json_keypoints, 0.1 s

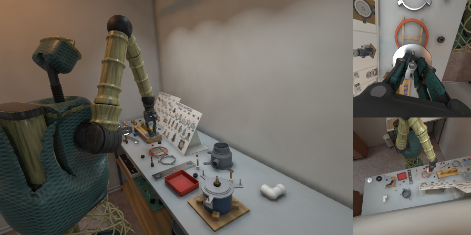R 557 -110 142, 0 1 -100, -73 68 0, 21. Base. Camera -473 -921 667, 82 48 -32, 49 -87 -7
{"arm": {"points": [556.5, -111.1, 261.7, 571.5, -124.1, 141.6, 541.8, -96.3, 141.8]}, "base": [0.0, 0.0, 0.000]}

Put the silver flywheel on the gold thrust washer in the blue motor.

{"arm": {"points": [561.3, -166.0, 268.4, 572.4, -176.3, 148.5, 550.5, -155.7, 148.4]}}
